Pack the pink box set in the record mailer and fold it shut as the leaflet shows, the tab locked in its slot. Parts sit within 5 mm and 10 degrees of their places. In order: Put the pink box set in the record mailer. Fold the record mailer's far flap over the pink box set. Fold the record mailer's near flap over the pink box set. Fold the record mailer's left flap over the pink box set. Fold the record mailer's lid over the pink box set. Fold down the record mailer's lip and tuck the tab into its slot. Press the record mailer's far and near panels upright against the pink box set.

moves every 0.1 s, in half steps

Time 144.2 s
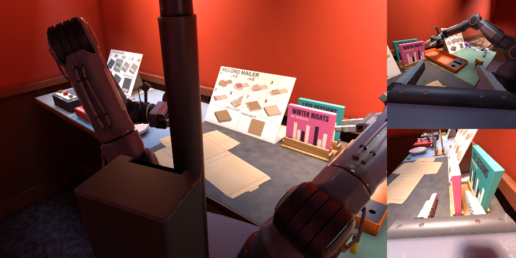C526 R625619483433534566571501571057e613566391 L494587453599507484485499401110e429521414

R512524526501494498500
R505510511
R500502502500500498495
hold
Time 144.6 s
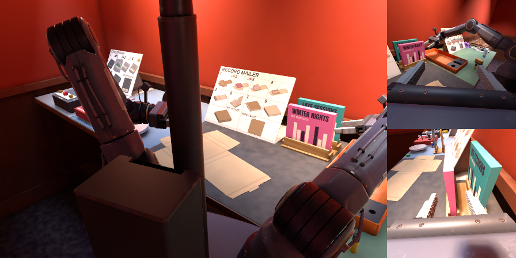C526 R626621486432534565569500572060e614574395 L494587453599507484484499401110e429521414

R500498498500500500500
R500500498500500500505
R500498498500500500514
hold
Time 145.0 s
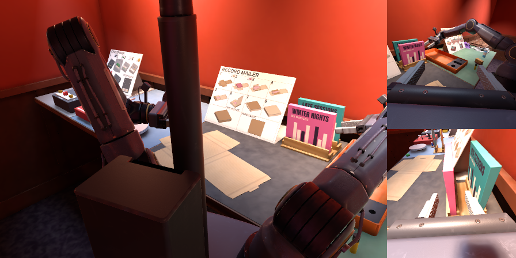C526 R626621486432534565569500572055e614574395 L494587453599507484484499401110e429521414

hold
R498498499500500500495
hold
hold
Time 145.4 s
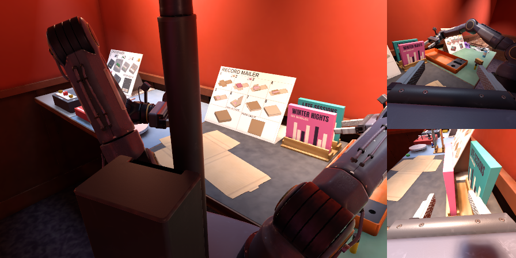C526 R626621486432534565569500572061e614574395 L494587453599507484484499401110e429521414

hold
hold
R499498496
hold
R497498497
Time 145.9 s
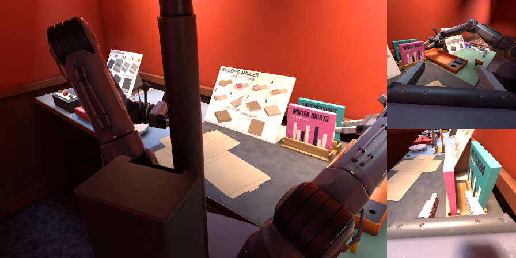C526 R626621486432534565569500572055e614573395 L494587453599507484484499401110e429521414

hold
hold
R493500504
R486506511
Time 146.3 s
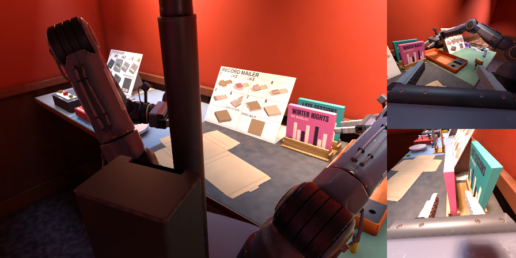C526 R625621486432534565569500572055e614573395 L494587453599507484484499401110e429521414

R473512523
R464516531502502500500
R459518534
R462516532
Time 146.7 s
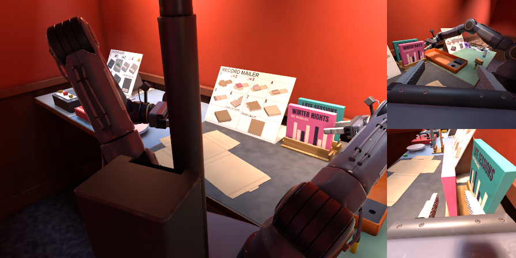C526 R618625493433534566570500572055e612574398 L494587453599507484484499401110e429521414

R471512525
R481508515
R491502506
hold
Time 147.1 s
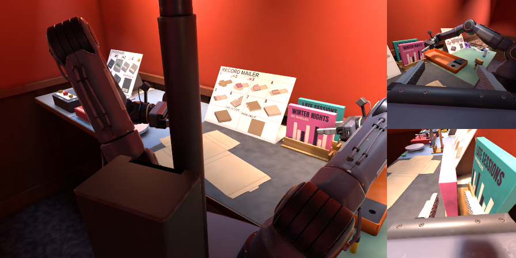C526 R615626496433534566570500572055e610575400 L494587453599507484484499401110e429521414

R500498498
R499498496500500500460
R500498498500500500460
R500498498500500500460
R500500498500500500460
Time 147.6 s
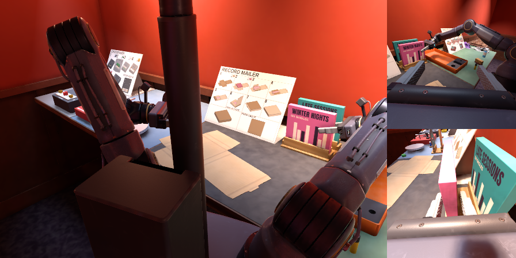C526 R615626496433534566570500572028e610575400 L494587453599507484484499401110e429521414

R500498498500500500464
R500498498
hold
hold
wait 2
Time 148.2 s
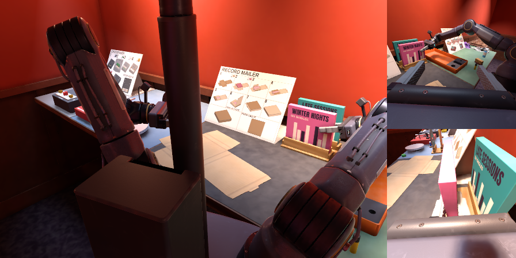C526 R615626496433534566570500571020e610575400 L494587453599507484484499401110e429521414

R500484498
R500468498
R498440499
R495428495
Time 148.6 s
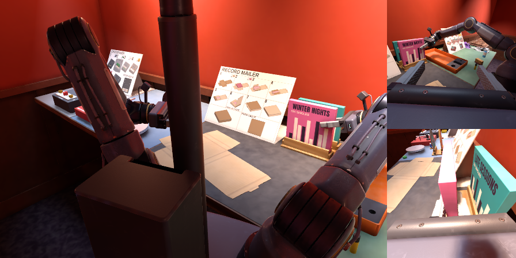C526 R615619496433535566570500571020e609572400 L494587453599507484484499401110e429521414

R486428493497500503500
R473442492491500506500
R452466487480500509500
R434488483470498511500
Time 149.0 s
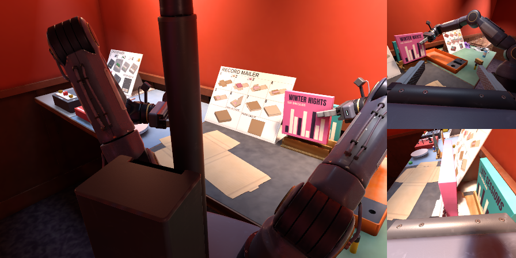C526 R608610494432539562570511571020e606562398 L494587453599507484484499401110e429521414

R423502479466498514500
R421504480464498515500
R419504478464498513500
R419504478464498513500
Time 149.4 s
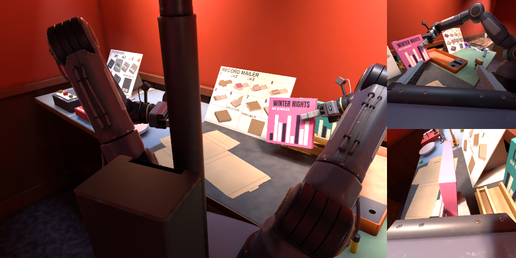C526 R592611491427548549567535566020e599554399 L494587453599507484484499401110e429521414

R421504478464500513500
R423504477464500513500
R427502478466498512500
R431502479468498512500
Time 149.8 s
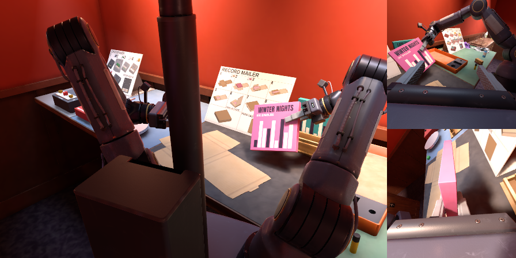C526 R576613487423553536563556554020e593549400 L494587453599507484484499401110e429521414

R447500484476498510500
R466498487485500508500
R486498493
R495498497499500502500
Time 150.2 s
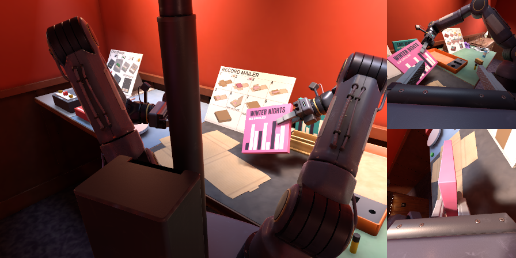C526 R570613485421553531561563548020e589547402 L494587453599507484484499401110e429521414

hold
hold
hold
B500504497
B500511491
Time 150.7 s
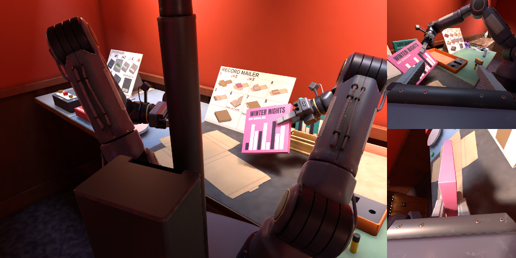C526 R570613485421553530561563548020e589548402 L494587453598507484484499401110e429521414

B499521484
R496496499 B499529478
B499537472
B500544466
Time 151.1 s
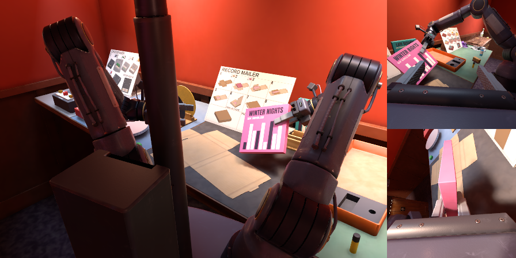C526 R567613485423553535563563544020e582547401 L489587457597507479479499402110e423521423

B500553459
B500558455
B500563452
B500568448
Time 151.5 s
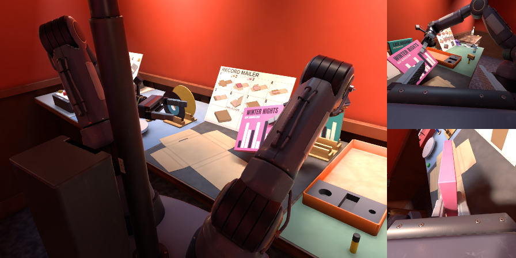C526 R562613485428553544568563536020e566548401 L482587468594507466466499406110e411521442

B501571446
B501574443
B501575442
R500496498500500502500 B501575442
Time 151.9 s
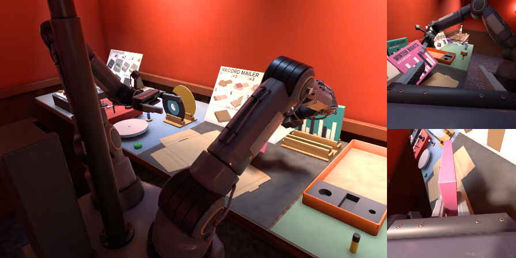C526 R555613488436553555573563525020e546548403 L473587483587507452452499412110e399521469

B501575443
B500572445
B500571445
B500566449
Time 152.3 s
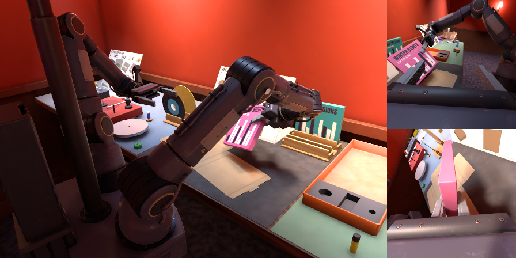C526 R549613491445553565576564512020e526548409 L467587500578507438438499421110e392521497

B501559454
R501498496 B500554458
B500548463
B499542468
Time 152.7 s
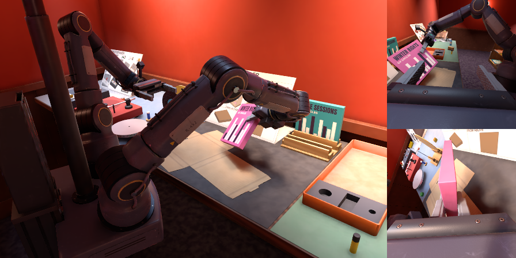C526 R545613494454553571577564503020e512548415 L464587513570507429429499429110e389521519

B500534474
B500524481
B500515488
B499507494
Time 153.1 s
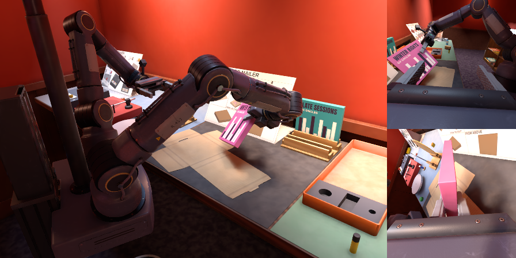C526 R543613495458553574577564498020e505548419 L464587519566507425425499434110e389521530

hold
hold
hold
hold
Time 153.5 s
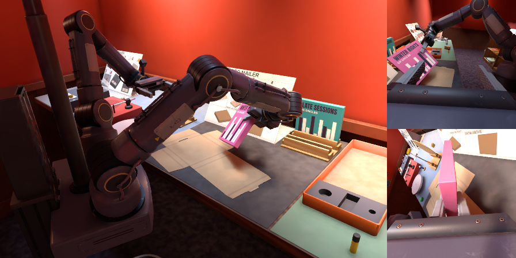C526 R543613495458553574577564498020e505548419 L464587519566507425425499434110e389521530

hold
hold
R484496504497500507500 L505506505507500503495
R468494512493500514500 L514514515514500505482
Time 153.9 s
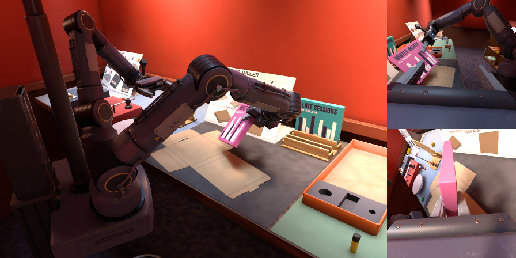C526 R541613496457553573575566497020e505547419 L465588520566510425425500434110e389521530

R442490526487500522500 L523524529523498509500
R426488534482500529500 L532534540530498513469
R415490539481498533500 L537538545534498514500
R414496537480498536500 L540540546537498516482
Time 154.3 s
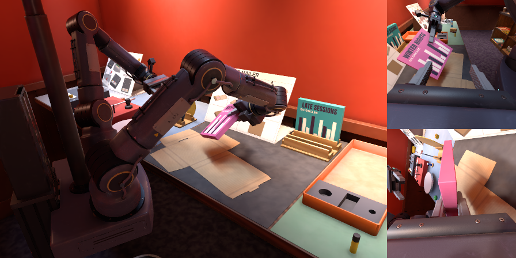C526 R527612503446552566561578488020e501545424 L472595528565530430425507434072e391522532

R420508535479500534500 L538540547537498516500
R422522535479500534500 L538540547537498516487
R428544534481500533500 L536538547534498514500
R432560533481500533500 L538538547534496514487
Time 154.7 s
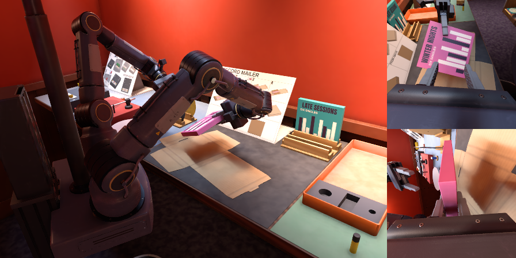C526 R511619511434547558541588475020e500547432 L480604538561553441425515436047e394523535

R435572530481500533500 L538540548537496516500
R442570526483500531500 L538538548539498516487
R457556518487500524500 L537536551537498516500
R472532511493500514500 L536536549537498516487
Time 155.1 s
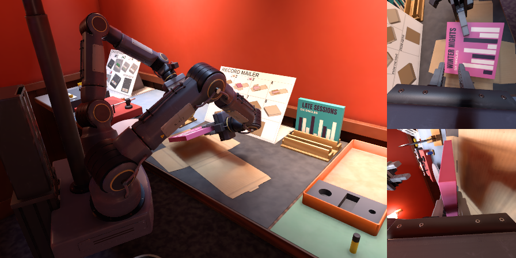C526 R501632516426541553524590465020e503557441 L488612549554573458423523440021e400525538

R486512503497500507500 L534536549536498514500
R494502499 L536536549536498514492
L534532547534496514500
L531528542530498513495
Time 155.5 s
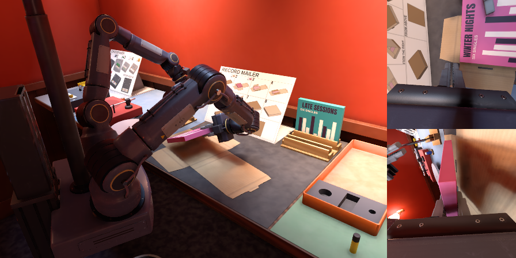C526 R500633517425540553523590464020e503558442 L495619559546586479421529445000e408527540

L522520532523498511500
L513512520516498507500
L506504507
hold
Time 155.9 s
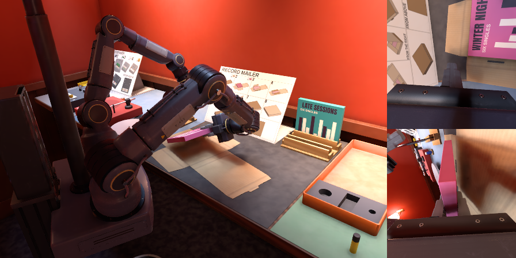C526 R500633517425540553523590464020e503558442 L498622563543589487421531447000e414528540

hold
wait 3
L497498497
hold
L497496497
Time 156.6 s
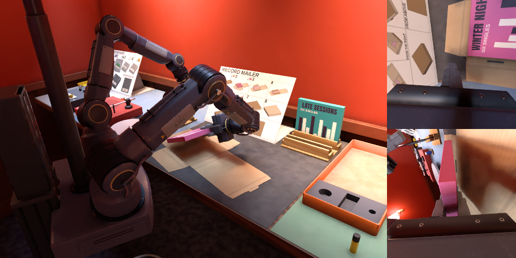C526 R500633517425540553523590464020e503558442 L498622563543589487421531447000e413527540

hold
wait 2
R500500498
R500502498500500502500
R498508500
